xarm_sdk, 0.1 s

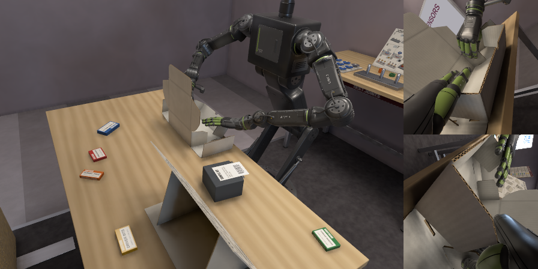R 488 -154 47, 69 -1 -72, 3 100 2, 0, tips 14 37 123, 18 49 125, 3 50 125, -13 51 121, -28 49 109. L 395 96 24, 31 -27 -91, -47 79 -40, 29, tips 56 -104 74, 27 -143 97, 4 -154 102, -17 -145 98, -40 -123 85. Base. Camera 1045 998 729, -44 -72 -53, -87 50 3
right.set_servo_cartesian([487.7, -154.2, 46.7, 178.7, 43.8, 177.2])
right.set_gripper_position(0)
right.move_thumb(14.1, 37.1, 123.4)
right.move_index(17.9, 49.5, 124.7)
right.move_middle(3.0, 49.9, 124.9)
right.move_ring(-12.5, 50.6, 121.0)
right.move_little(-27.6, 49.0, 109.4)
left.set_servo_cartesian([395.4, 96.2, 24.2, -156.4, 6.8, -146.1])
left.set_gripper_position(260)
left.move_thumb(56.1, -104.1, 73.8)
left.move_index(26.7, -143.3, 96.7)
left.move_middle(4.5, -153.7, 101.7)
left.move_ring(-17.5, -145.0, 97.5)
left.move_little(-40.3, -123.1, 84.8)
base.move(0.0, 0.0, 0.0)

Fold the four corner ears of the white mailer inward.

right.set_servo_cartesian([487.2, -155.5, 41.2, 178.9, 43.1, 177.1])
right.move_thumb(22.6, 59.1, 114.4)
right.move_index(19.4, 36.6, 119.0)
right.move_middle(4.0, 43.9, 122.2)
right.move_ring(-12.3, 49.1, 120.4)
right.move_little(-27.7, 49.0, 109.4)
left.set_servo_cartesian([396.2, 97.0, 21.4, -156.6, 6.9, -146.0])
left.set_gripper_position(264)
left.move_thumb(56.2, -103.4, 74.1)
left.move_index(26.8, -143.1, 96.8)
left.move_middle(4.4, -153.8, 101.6)
left.move_ring(-17.2, -144.6, 97.8)
left.move_little(-40.4, -123.1, 84.8)
base.move(0.0, 0.1, 0.0)
